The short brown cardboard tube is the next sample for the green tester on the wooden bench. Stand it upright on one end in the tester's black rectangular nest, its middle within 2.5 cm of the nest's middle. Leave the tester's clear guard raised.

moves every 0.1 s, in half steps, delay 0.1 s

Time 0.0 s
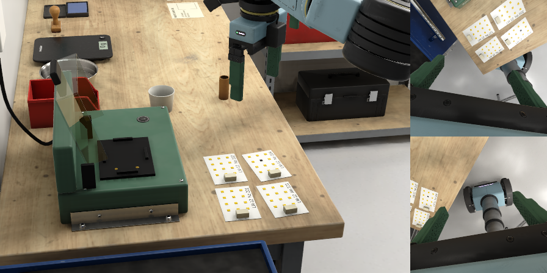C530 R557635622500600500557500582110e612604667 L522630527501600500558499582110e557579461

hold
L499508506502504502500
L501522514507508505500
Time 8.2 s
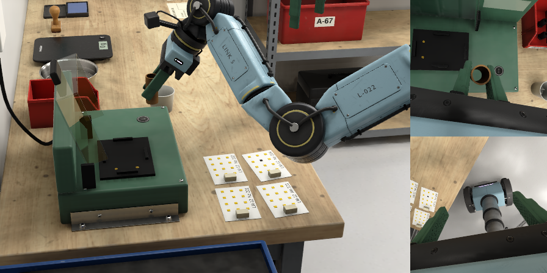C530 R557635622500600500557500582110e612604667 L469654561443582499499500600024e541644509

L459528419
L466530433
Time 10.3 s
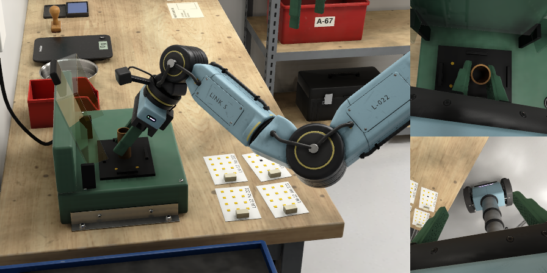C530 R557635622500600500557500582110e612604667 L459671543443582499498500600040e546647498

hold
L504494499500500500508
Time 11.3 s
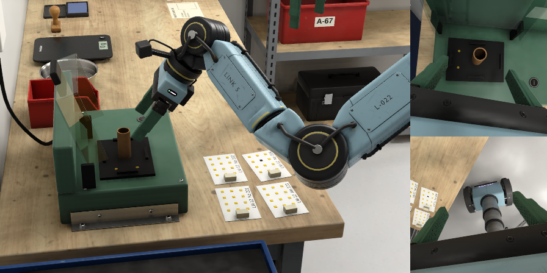C530 R557635622500600500557500582110e612604667 L470655543442582499498500600106e546645494

L520468500
L512482500
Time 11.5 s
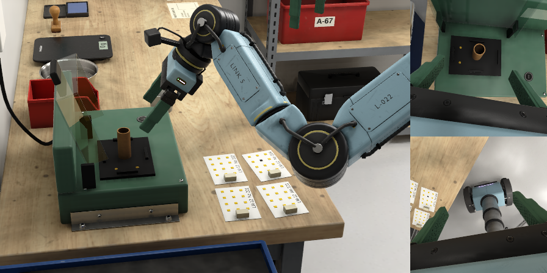C530 R557635622500600500557500582110e612604667 L473650543442582499498500600110e546644493

hold
hold
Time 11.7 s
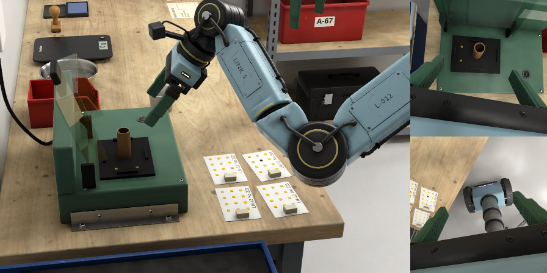C530 R557635622500600500557500582110e612604667 L474649543442582499498500600110e546644493

L500500502
hold
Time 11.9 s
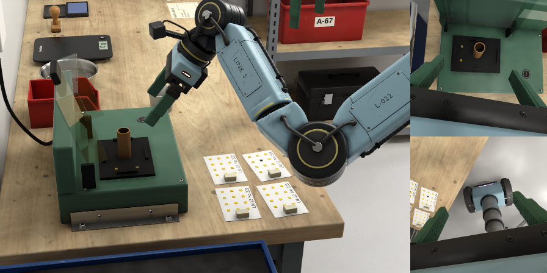C530 R557635622500600500557500582110e612604667 L474649543442582499498500600110e546644493

hold
hold
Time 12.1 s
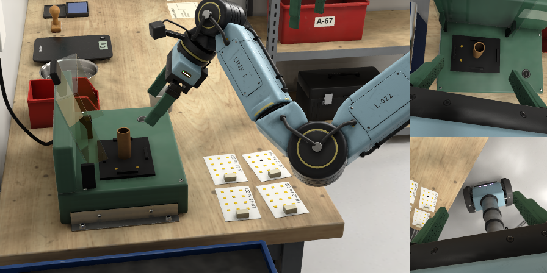C530 R557635622500600500557500582110e612604667 L475649543442582499498500600110e546644493

hold
hold
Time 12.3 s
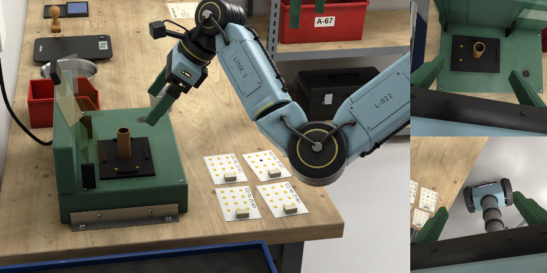C530 R557635622500600500557500582110e612604667 L475649543442582499498500600110e546644493

hold
hold
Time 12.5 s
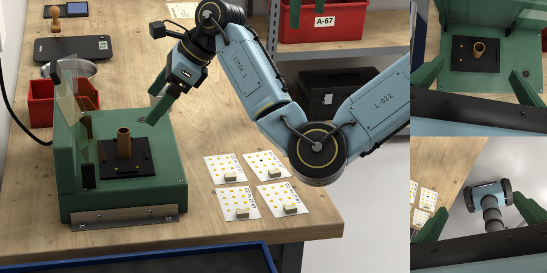C530 R557635622500600500557500582110e612604667 L475649543442582499498500600110e546644493

done
